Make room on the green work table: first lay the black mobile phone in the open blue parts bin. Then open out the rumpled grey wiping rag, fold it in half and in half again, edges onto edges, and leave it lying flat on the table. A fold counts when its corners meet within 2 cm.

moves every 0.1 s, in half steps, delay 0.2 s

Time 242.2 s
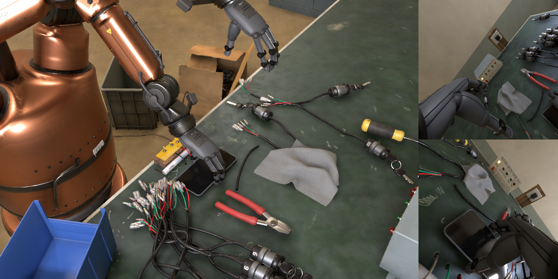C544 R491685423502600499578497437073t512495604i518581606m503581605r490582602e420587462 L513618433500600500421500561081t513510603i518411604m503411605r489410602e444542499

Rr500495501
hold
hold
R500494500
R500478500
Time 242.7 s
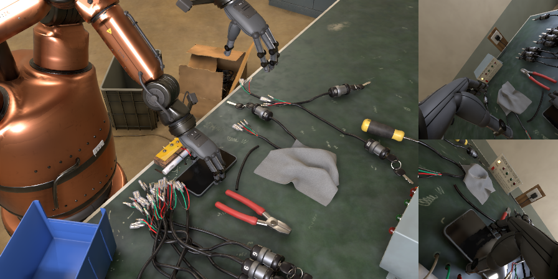C544 R491685423502600499578497437073t512495604i518581606m503582605r489582602e420587462 L513618433500600500421500561081t513510603i518411604m503411605r489410602e444542499

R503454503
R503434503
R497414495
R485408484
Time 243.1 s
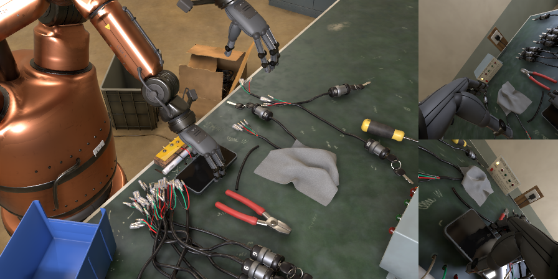C544 R491679423503600498578497437073t513496604i518582606m503582605r489581602e418582463 L514618433500600500421500561081t513510603i518411604m503411605r489410602e444542499

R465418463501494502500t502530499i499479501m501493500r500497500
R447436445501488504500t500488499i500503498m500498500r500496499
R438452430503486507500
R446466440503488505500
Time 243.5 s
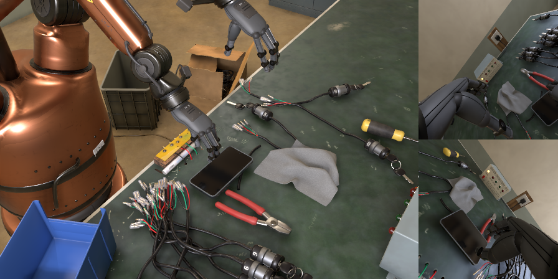C544 R486661418502600499580498440030t513527604i517565607m503574605r490576603e411564455 L514618433500600499421500561081t513510603i518411604m503411605r489410602e444542499

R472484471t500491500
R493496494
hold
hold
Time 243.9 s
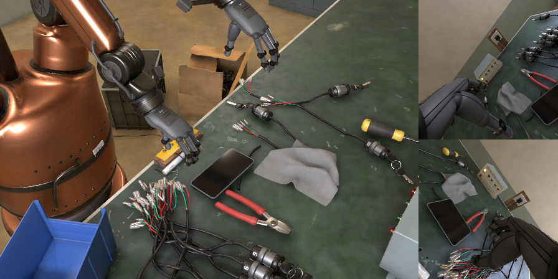C544 R477656408500600500584500445054t513506604i517573605m503573605r490573602e407556444 L513618433500600500421500561081t513510603i518411604m503411605r489410602e444542499

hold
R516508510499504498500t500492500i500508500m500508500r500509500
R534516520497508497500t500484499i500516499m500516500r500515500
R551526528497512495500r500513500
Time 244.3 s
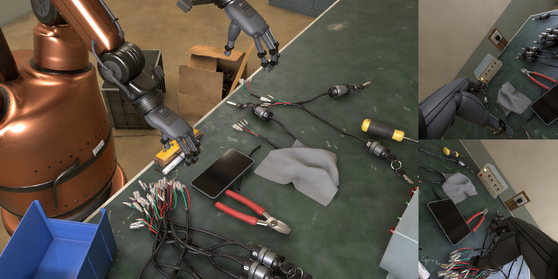C544 R477656408500600500583500445056t513505605i517573605m503574605r490573602e408557445 L513618433500600500421500561081t513510603i518411604m503411605r489410602e444542499

R562530533496516493500
R566536534494518492500r500504500
R565542538494518492500
R552552531497512495500
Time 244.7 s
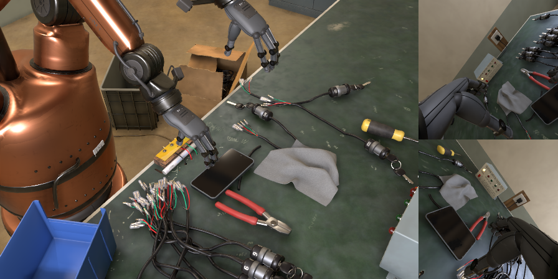C544 R489661414504600497577495437080t513490603i518589604m503589605r490587602e415573460 L514618433500600500421500561081t513510603i518411604m503411605r489410602e444542499

R538558521
R522552511
R511538507
R505520503
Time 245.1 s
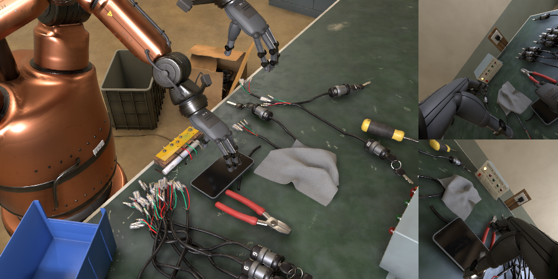C544 R500673420506600494572492431080t513490603i518589604m503589605r489590602e419590466 L514618433500600500421500561081t513510603i518411604m503411605r489410602e444542499

hold
hold
hold
hold
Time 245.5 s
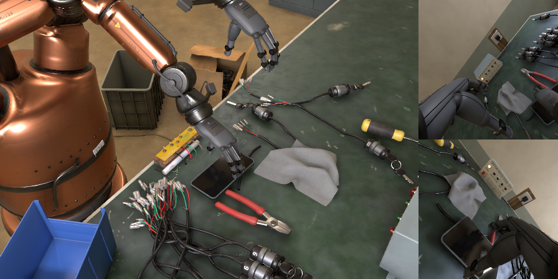C544 R501677421506600494572492432080t513490603i517589604m503589605r489590602e420592466 L514618433500600500421500561081t513510603i518411604m503411605r489410602e444542499

R502510500
R504524501502500500500
R502528500
R500522500
R500512500
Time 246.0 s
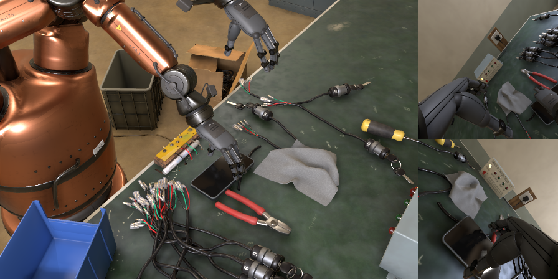C544 R501680421506600495572493431080t513490603i517589604m503589605r489590602e421595465 L514618433500600500421500561081t513510603i518411604m503411605r489410602e444542499

hold
hold
hold
R500502500
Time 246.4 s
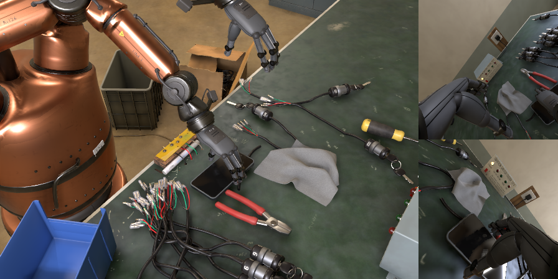C544 R501682421506600495573492432080t513490603i517589604m503589605r489590602e422596465 L514618433500600500421500561081t513510603i518411604m503411605r489410602e444542499

R500504500500498502500
R500508500
R500508500
R500508500
R500508500
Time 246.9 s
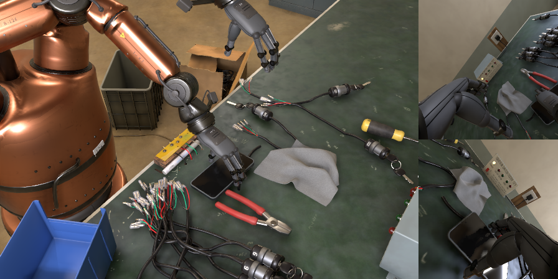C544 R501684421505600495573493432080t513490603i517589604m503589605r489590602e422597465 L514618433500600500421500561081t513510603i518411604m503411605r489410602e444542499

R500510500
R500498500
hold
hold
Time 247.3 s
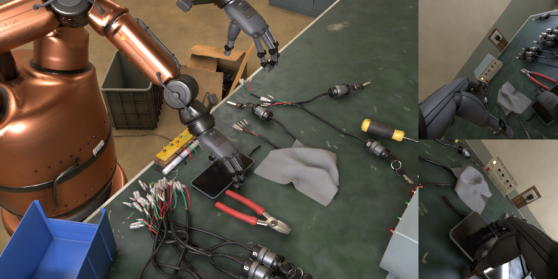C544 R502684421505600495573493432080t513489603i517589604m503589605r489590602e422598465 L513618433500600500421500561081t513510603i518411604m503411605r489410602e444542499

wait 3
Rt500506501i500497501m500496500r500497500
Rt500516501i500488501m500487500r500488500
Rr500488500
Rt500502500i500488500m500487500r500489500
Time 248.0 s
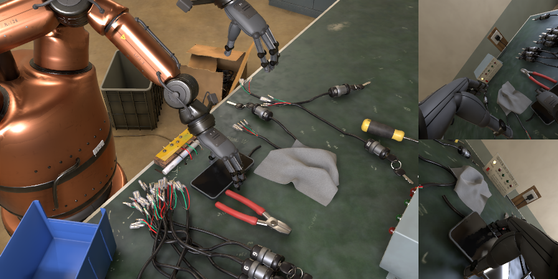C544 R502684421505600495573493432079t513494604i517585605m503586605r490586602e422598465 L514618433500600500421500561081t513510603i518411604m503411605r489410602e444542499

R500500500t500510501i500496501m500497500r500499500
R500502500t500519501i500491502m500495501r500497501
R500504500t500530501i500487502m501493501r500496500
Rt500529500r500496500
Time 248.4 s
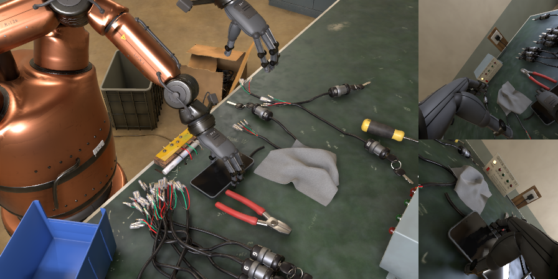C544 R502684421505600495573493432075t514494604i517582605m503582605r489582602e422598464 L514618433500600500421500561081t513510603i518411604m503411605r489410602e444542499

R500506500r500497500
Rr500496501
R500504500
hold
Rr500497500
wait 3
R500500500
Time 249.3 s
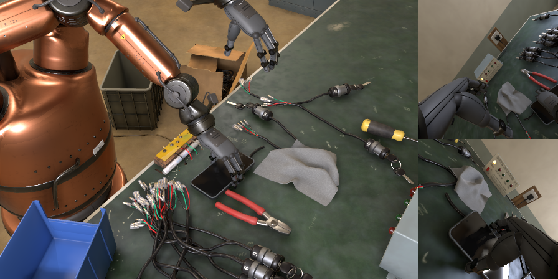C544 R502684421505600495573493432073t514496604i517582605m503582605r489582602e422598464 L513618433500600500421500561081t513510603i518411604m503411605r489410602e444542499

R500496500
R500490500
R500484500
R500478500
R500476500
R500474500
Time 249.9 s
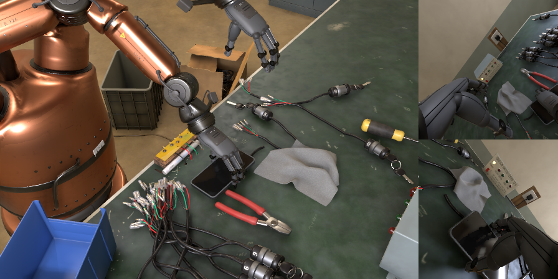C544 R502682421505600495573493432073t514496604i517582605m503583606r489583602e422596465 L514618433500600500421500561081t513510603i518411604m503411605r489410602e444542499

R500476500
R500484500
hold
hold
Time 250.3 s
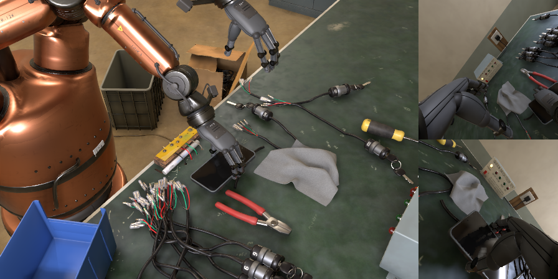C544 R502678421505600495573493432073t514496604i517582605m503583606r489583602e421593465 L514618433500600500421500561081t513510603i518411604m503411605r489410602e444542499

R497484495
R492470492
R487456487
R480448479
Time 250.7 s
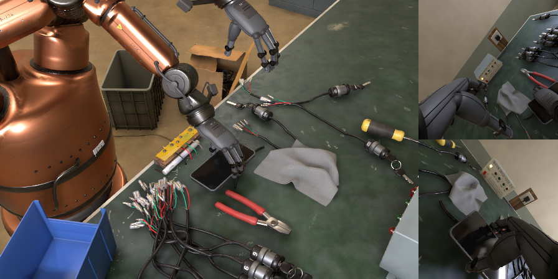C544 R501675420505600495573493432073t514496604i517582605m503583606r489583602e420590464 L514618433500600500421500561081t513510603i518411604m503411605r489410602e444542499

R468440468501496502500
R458438459501492504500
R448440451501488504500
R440446447503484507500
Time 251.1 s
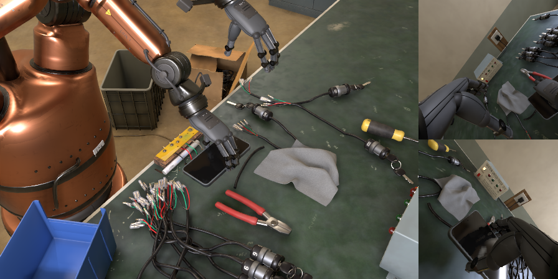C544 R496664415504600496575494434073t514496604i517582605m503583606r489583602e417575459 L514618433500600500421500561081t513510603i518411604m503411605r489410602e444542499

R437450444504484507500
R435452444504484507500
R435456444503484507500
R434460441503486507500
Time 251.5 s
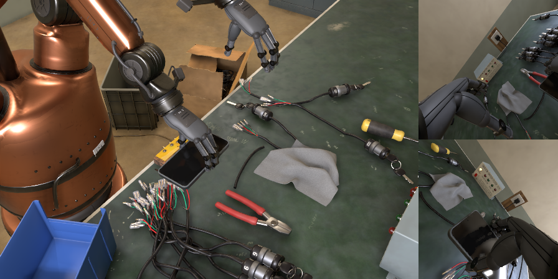C544 R483654403500600498582499442073t514496604i517583605m503583606r489583602e409556441 L514618433500600500421500561081t513510603i518411604m503411605r489410602e444542499

R432468439503486507500
R428476438503484507500
R429486436504486507500
R429492436505486505500
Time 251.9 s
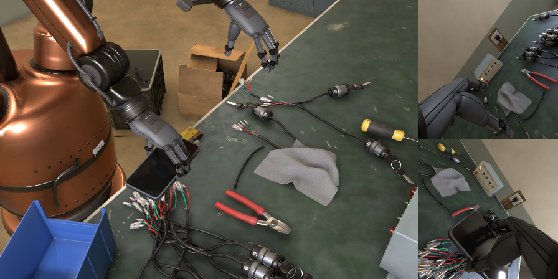C544 R468646391496600500588504452073t514496604i518583605m503583606r489583602e397545422 L514618433500600500421500561081t513510603i518411604m503411605r489410602e444542499

R429494436503486505500
R426494438503486507500
R426494438503486507500
R427494436503486505500
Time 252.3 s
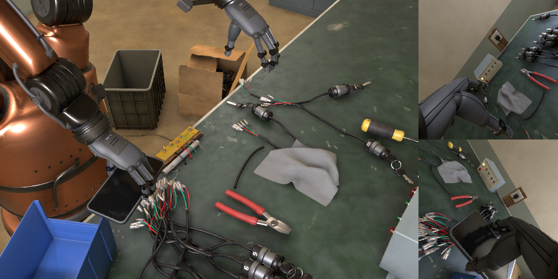C544 R453645377492600501592508463073t514497604i518583605m503583606r489583602e383542403 L514618433500600500421500561081t513510603i518411604m503411605r489410602e444542499

R427496436503488505500
R426496438504486507500
R428500438504486507500
R430510439503486505500
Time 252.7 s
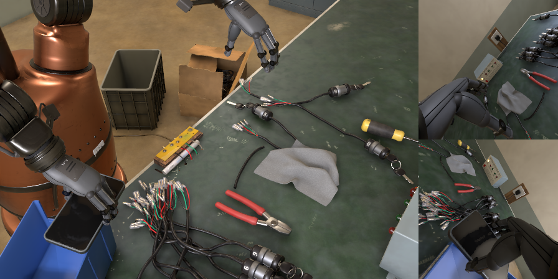C544 R437644363487599502595513472073t514497604i518583605m503583606r489583602e367543389 L514618433500600500421500561081t513510603i518411604m503411605r489410602e444542499

R442538450503488505500
R457566463
R478584480
R491592494500500500500
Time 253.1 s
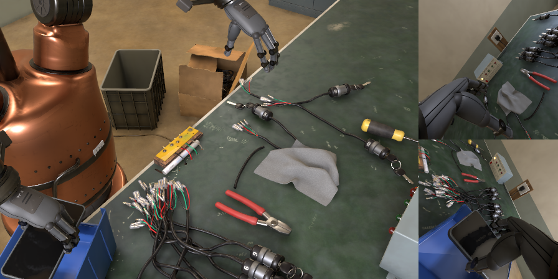C544 R424650351483598503597517482073t514497604i518583605m503583606r489583602e361548379 L513618433500600500421500561081t513510603i518411604m503411605r489410602e444542499

R498590501
R498582501
R500568502
R500556502
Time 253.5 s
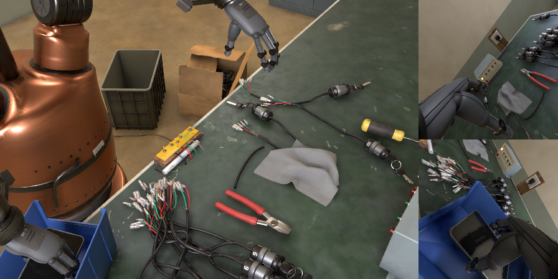C544 R422671350483598503597518483073t514497604i518583605m503583606r489583602e365559368 L514618433500600500421500561081t513510603i518411604m503411605r489410602e444542499

R500540500
R500526500
R500512502
R500504502
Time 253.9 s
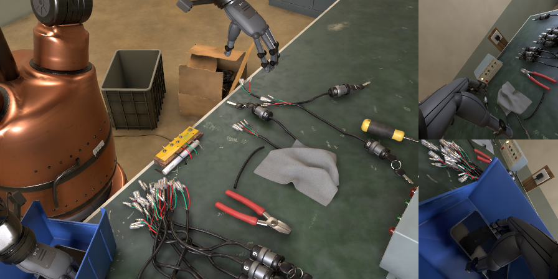C544 R422680349483598503597518483073t514497604i518583605m503583606r489583602e367567363 L514618433500600500421500561081t513510603i518411604m503411605r489410602e444542499

hold
hold
Rt499520501i500489502m500494500
Rt500507501i500496501m500498500r500499500
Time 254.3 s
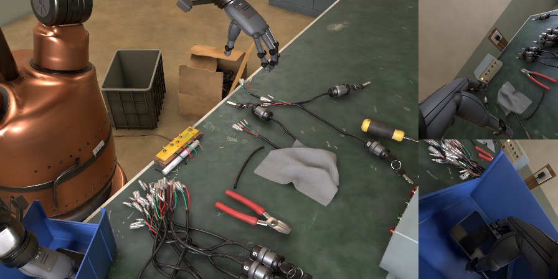C544 R422682350483598503597518483073t514497604i518583605m503583606r489583602e367567362 L514618433500600500421500561081t513510603i518411604m503411605r489410602e444542499

Rt500499500i500501500m500501500r500501500
Rt500497500i500503500m500503500r500503500
Rt500496500i500503500m500505500r500504500
Rt499494499i500505499m500506500r500506500
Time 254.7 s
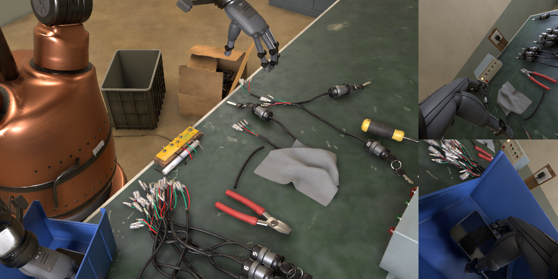C544 R422682350483598503597518483078t514494604i518585605m503584605r489584602e367567362 L514618433500600500421500561081t513510603i518411604m503411605r489410602e444542499

Rt499496499i500503499m500503500
hold
Rt499500500
R500490500
R500480500
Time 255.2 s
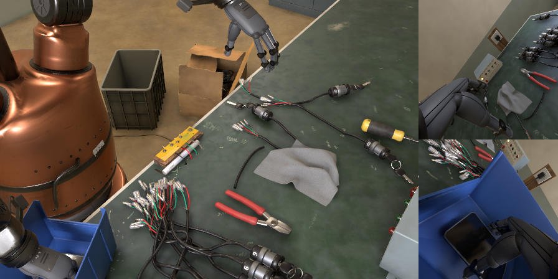C544 R422681350483598503597518483080t513489603i518589604m503589606r489590602e367567362 L514618433500600500421500561081t513510603i518411604m503411605r489410602e444542499

R500472500i500499500
R498468500
R498478500
Ri500501500
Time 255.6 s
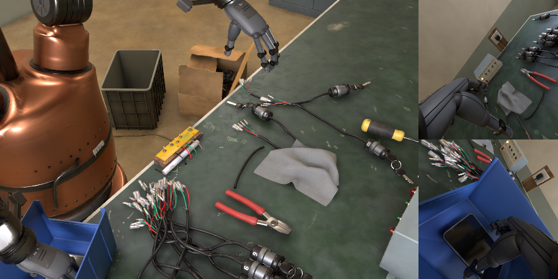C544 R422677350483598503597518483080t513489603i518588604m503589606r489590602e366563365 L514618433500600500421500561081t513510603i518411604m503411605r489410602e444542499

hold
hold
R502474500t500511501i500485501m500489500r500487500 L505504503500502500500t500489501i500512501m500512500r500512500
R502444500i500488501 L510510509
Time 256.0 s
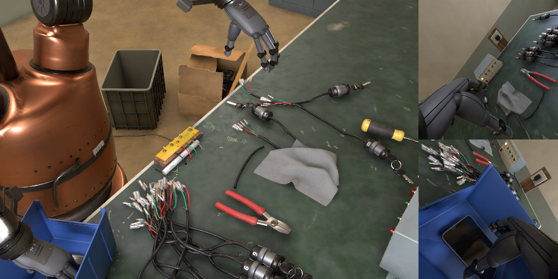C544 R422675350483598503597518483080t513489603i518589604m503589606r489590602e366562366 L514618433500600500421500561081t513510603i518411604m503411605r489410602e444542499

R500418500t500513501i500487500m500489500r500488500 L516514512500504500500t500488501i500513501m500512500r500512500
R500404502t500512500i500490500m500489500r500488500 L518516512t500489500i500510500m500512500r500511500
R505396505t500512500i500488500m500488500r500487500 L520518513500506500500t500488500i500511500m500512500r500512500
R516400512500500500500t500511500i500488500m500488500r500488500 L521520515498506500500t500489500i500510500m500512500r500512500
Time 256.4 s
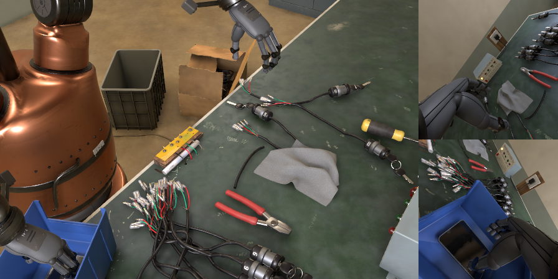C544 R422659350483598503597517483059t513503605i518573605m503576606r489575602e362552374 L517621435500600500423500563060t513497605i518426606m503425605r490424602e447543499

R542428530499500498500t500511500i500490500m500488500r500490500 L525524518498506500500t500489500i500510500m500512500r500512500
R567460548499502494500t500509500i500495500m500494500r500495500 L527526518500506500500t500490500i500505500m500505500r500505500
R581486560499504494500t500503500i500497500m500495500r500496500 L529526517500508500500t500497500i500506500m500505500r500505500
R582500562497506493500t500503500 L529526517500508500500t500497500r500503500
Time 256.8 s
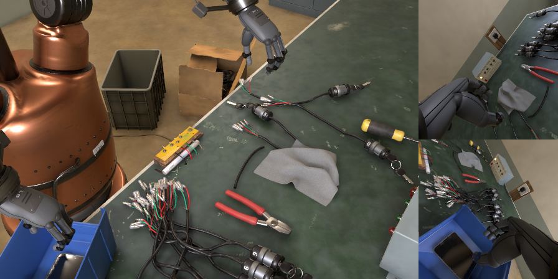C544 R430644356485599503597515482032t513516605i518561606m503562606r489562602e362545384 L522626438500600499426500567033t513484605i518438606m503439605r490438602e451546500

R583504567497506493500t500503499i500496499m500497499 L527526518500508500500t500497499i500504499
R583504567499504494500t500500499i500499500m500499500 L527526518500508498500t501488497i500508498m500504499
R586504565499504494500t500501500 L527526518500508498500t500498500i500500499m500501500
R584504563497504493500i500502500 L527526518498506500500i500498501
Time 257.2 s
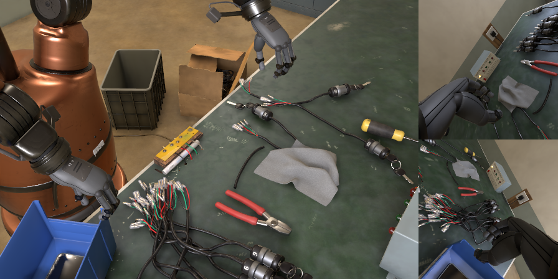C544 R448644370490599502597511478026t513520604i517558605m503559605r489560602e376544391 L528632442500600499430500571024t513479604i518443605m503441605r490441602e457551503

R584504565497504493500i500501500 L527528518498506500500i500496501
R583506567497504493500 L528526519500508500500
R584512563497504493500 L527526517500508500500
R585520559499504494500 L527526517500508500500t500501500
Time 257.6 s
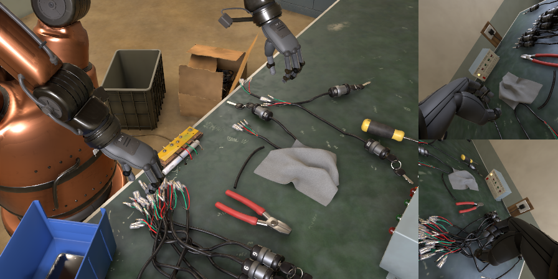C544 R466646384494600501597506475027t513519605i518560605m503559606r489560602e391546403 L534638446500600499434501575025t513479605i518441605m503442605r490441602e463557506

R583530556499502496500 L527526518500508500500
R580538553499500496500 L527526518500506500500
R580542552 L527526518500506500500
R581544550 L527526517500508500500
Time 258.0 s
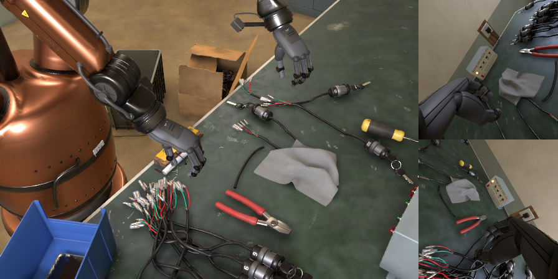C544 R485652396498600501596502473027t513519605i518560605m503559606r489560602e406554415 L540644450500600499438501578026t512480605i518441605m503442605r490441602e469564509

R581544550499500498500 L527526517499508498500
R581544550499500496500 L525524516499506498500
R581544550 L523520516500506500500
R581544548499500496500 L520518513500506500500
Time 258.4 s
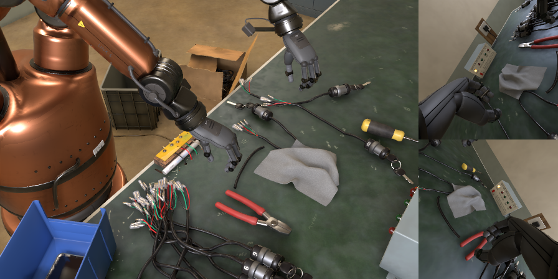C544 R502661407499600500596501473027t513519605i518560605m503559606r489560602e420568424 L546650454501600498442502582026t512480605i518441605m503442605r490441602e473572512

R579542547e543592545 L518518512500504500500
R574540546 L514516511500504500500
R559532538 L512510509
R543524526501500496500 L509508506500502500500
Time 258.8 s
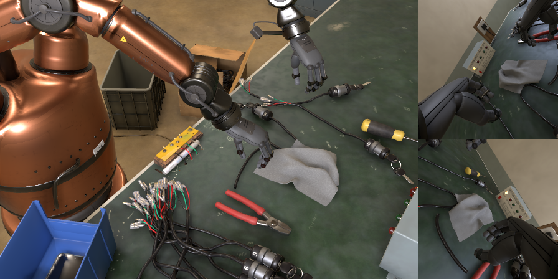C544 R520670418500600500596500473027t513519605i518560605m503559606r489560602e429588433 L550653456501600498445502584026t512480605i518441605m503442605r490441602e476578513

R524510514 L503504503500502500500
R507502504
hold
hold
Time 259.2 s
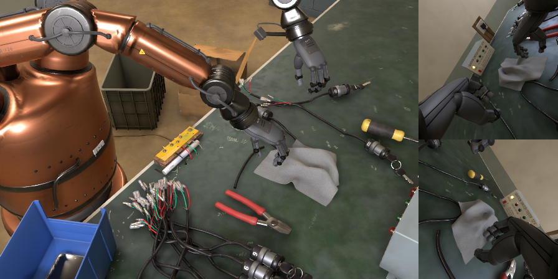C544 R526674421502600500596498473027t513519605i518560605m503559606r489560602e431597434 L551655457501600498447502584026t512480605i518441605m503442605r490441602e477580513

hold
hold
R500514500
R502538499498500500500
R505552497
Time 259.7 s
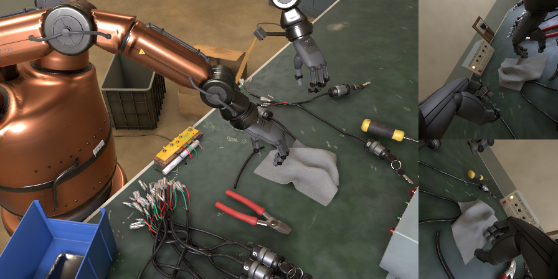C544 R526675421502600500596498473027t513519605i518560605m503559606r489560602e431598434 L551655457501600498447502584026t512480605i518441605m503442605r490441602e477580513

R502550499
R500536498
R500518500 L500498500
R498512500
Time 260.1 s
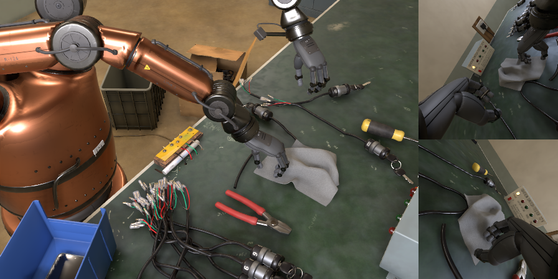C544 R527684421502600499596498473028t513519605i518560605m503559606r489560602e432606433 L551655457501600498447502584026t512480605i518441605m503442605r490441602e477580513

hold
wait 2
Rt500505500i500495500m500494500r500495500
R498508500
Ri500495500m500494500
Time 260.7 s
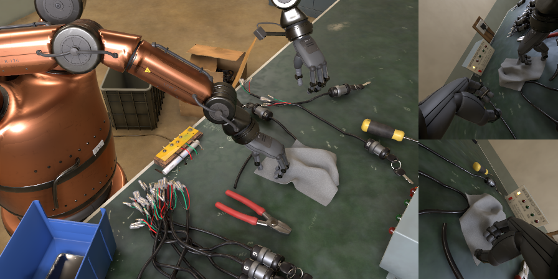C544 R527684421502600499596498473027t512519604i518559605m503559606r489559602e432607433 L551655457501600498447502584026t512480605i518441605m503442605r490441602e477580513

Rt501504500i500495500m500494499r500495500
Rt501504500i500495500m500494500r500495500
Ri500495500m500494500r500495500
Rt500504500i500495500m500495500r500495500
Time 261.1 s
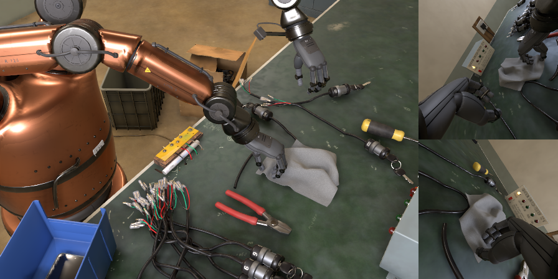C544 R527684421502600499596498473014t512524604i518552605m503551605r489553602e432607433 L551655457501600498447502584026t512480605i518441605m503442605r490441602e477580513

Rt500504500i500495500m500494500r500495500
Rt500504500i500494500m500494500r500495500
Rt500504500i500494500m500495500r500495500
Rt500504500i500494499m500494499r500495500
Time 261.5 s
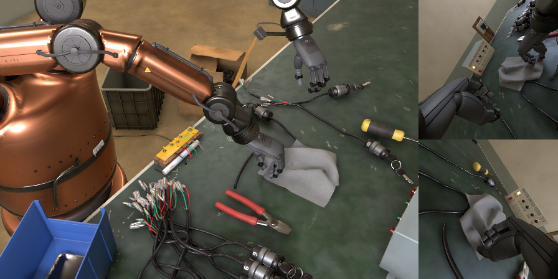C544 R527684421502600499596497473003t512529604i518546606m503544605r489547602e432607433 L551655457501600498447502584026t512480605i518441605m503442605r490441602e477580513

R496510499t500504501i500494499m500496500r500495500
Rt500505500i500495498r501494500
R496510499t501505499i500496499m501498499
Rt501513496i499491497m501495498
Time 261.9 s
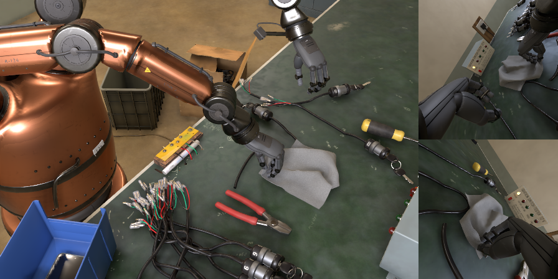C544 R527684421503600499596497473000t512531605i518542605m503540606r489540602e432607433 L551655457501600498446502584026t512480605i518441605m503442605r490441602e477580513

R496510499t502519492i498488495m501493496
Rt502520492
hold
hold
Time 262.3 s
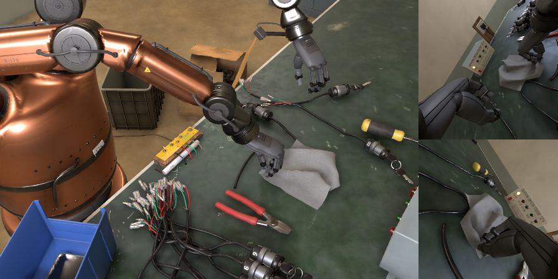C544 R527684421503600499596497473000t512531605i520540605m503540606r490538602e432607433 L551655457501600498447502584026t512480605i518441605m503442605r490441602e477580513

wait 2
R496506499 L499500498
R497496497 L496504491
R495482495 L492508480
R490462489 L486514470
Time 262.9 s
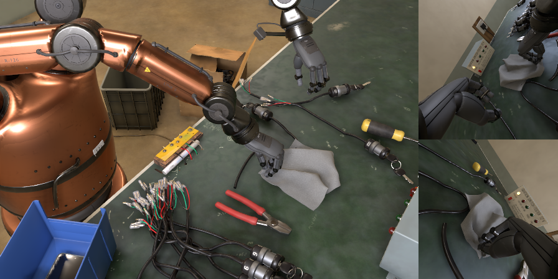C544 R526684421502600499596498473000t512531605i521539604m503540606r490538602e432606433 L551655456501600498446502584026t512480605i518441605m503442605r490441602e477580513

R485448484 L482516463
R475450474 L479518456
R465460465500502502500 L478520452
R459472458501504502500 L476522451
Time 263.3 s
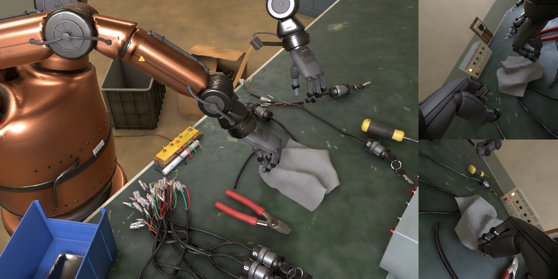C544 R522674416502600499596498473000t512531605i521539604m503540606r490538602e431595432 L547659447500600498447502584026t512480605i518441605m503442605r490441602e478580509

R457482457 L478520452
R455488455500502502500 L478520452
R459490458500502502500 L479520456500500498500
R465492465 L481516465
